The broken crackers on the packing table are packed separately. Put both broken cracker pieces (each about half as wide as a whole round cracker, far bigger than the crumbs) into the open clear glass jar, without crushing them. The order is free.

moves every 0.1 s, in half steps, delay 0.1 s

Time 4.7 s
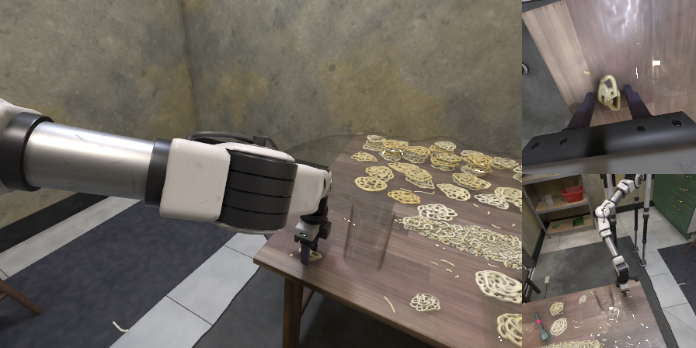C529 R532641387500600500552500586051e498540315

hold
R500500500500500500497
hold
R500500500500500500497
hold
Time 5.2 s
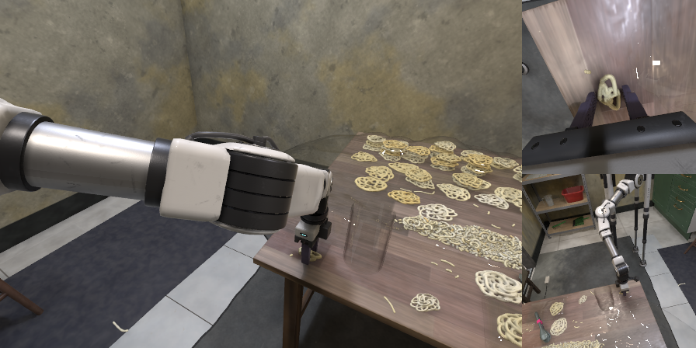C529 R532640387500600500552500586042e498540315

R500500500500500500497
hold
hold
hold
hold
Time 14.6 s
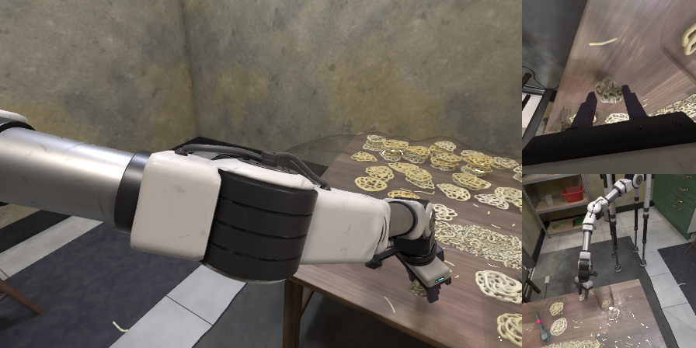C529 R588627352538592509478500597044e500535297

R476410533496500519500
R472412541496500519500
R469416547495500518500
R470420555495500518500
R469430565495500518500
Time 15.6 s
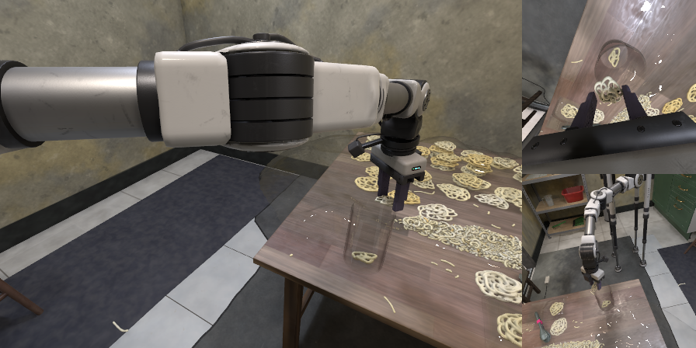C529 R571590379509600502478500597044e502516316

R487502516499500503500
hold
hold
R500518500
R500538500
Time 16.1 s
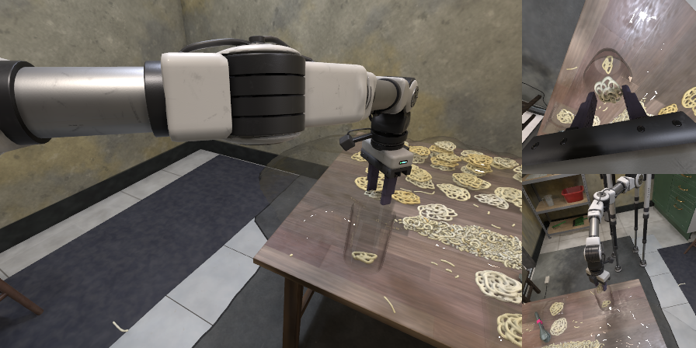C529 R568591384506600501478500597044e501518321

R499554503
R498562504
R498566501
R502566499
R501562497
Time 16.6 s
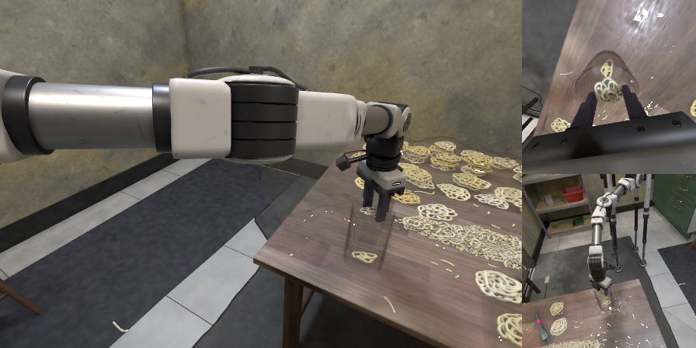C529 R567605384505600501478500597044e499525324

R500554500
R498544501
R498532501500500500515
R498516501500500500505
R500506500
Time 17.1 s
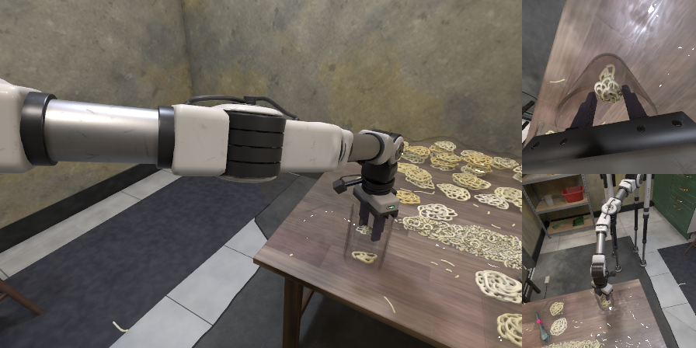C529 R567618384505600501478500597044e496533330

hold
hold
hold
hold
hold
R500476500
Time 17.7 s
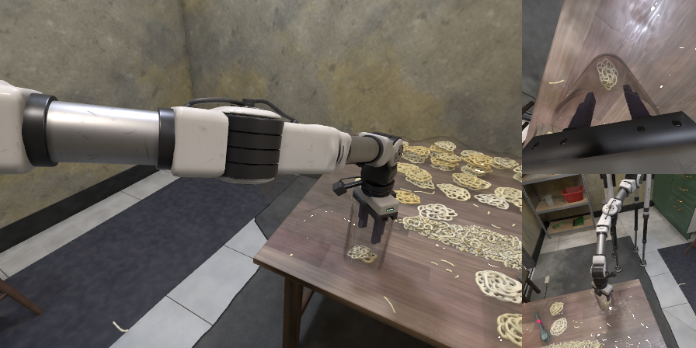C529 R567619384505600501478500598049e496534330

R501450497
R501420494
R498402497
R492392496
R484396491500500500540
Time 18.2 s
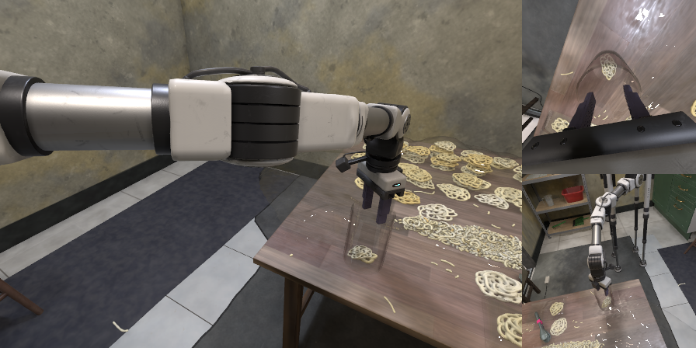C529 R567600384506600501478500597049e500524322

R463416477500500500540
R443440466499500503540
R444464468499500503540
R458480478499500503540
R478494489501500502534
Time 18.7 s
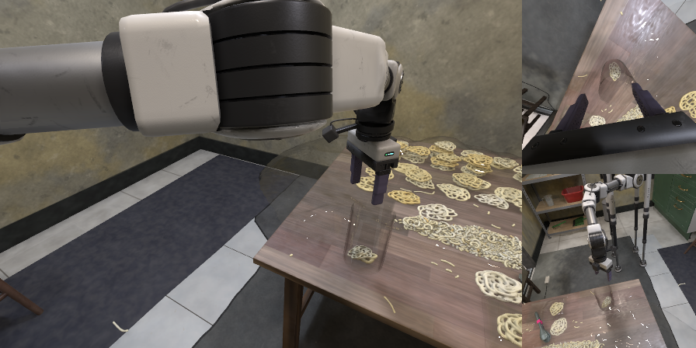C529 R556583377506600501478500598083e503509304

hold
hold
R499500503498500501500
R498500501
hold
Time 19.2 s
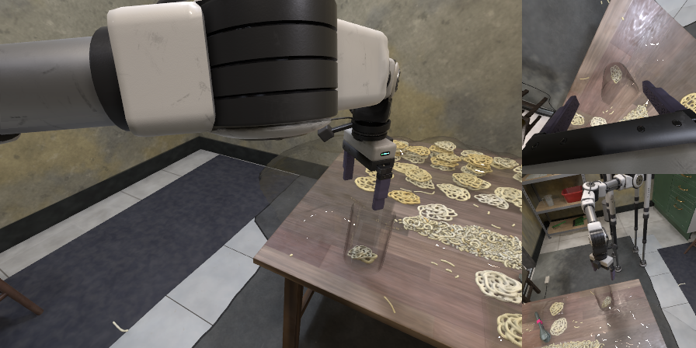C529 R554582376505600501478500598110e503507301

hold
hold
hold
hold
hold
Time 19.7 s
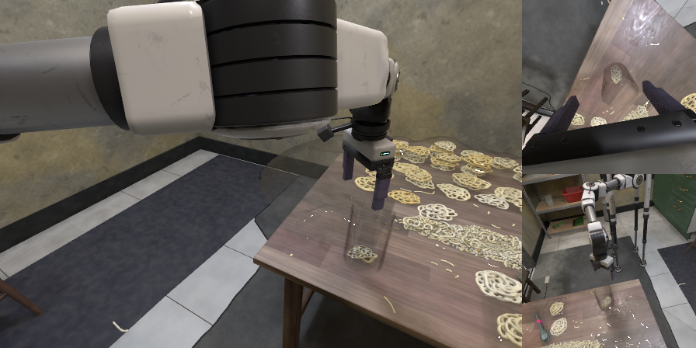C529 R554582376505600501478500598110e503507301

hold
hold
hold
hold
hold
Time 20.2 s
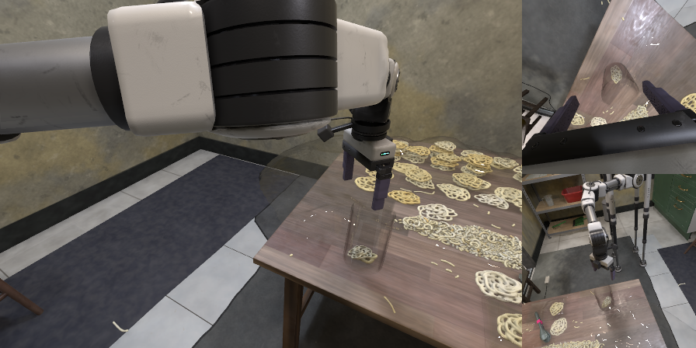C529 R554582376505600501478500598110e503507301

done
